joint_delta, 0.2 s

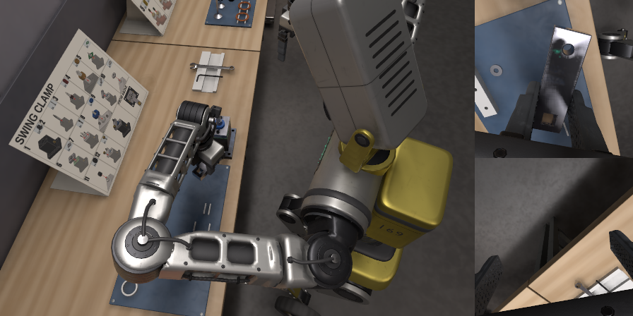R joints 0 103 20 122 -68 100 -130, 309 -360 234, 0 0 -100, 25 97 0, 110. L joints 109 29 -101 111 -75 83 -23, 379 72 154, 0 0 -100, -98 22 0, 30. Torso joints 347. Base. Camera 108 393 898, 24 -44 -87, -90 -44 -2

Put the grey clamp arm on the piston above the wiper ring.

R501495497502496500501500 L494403534416515518340471 T502 B500500500
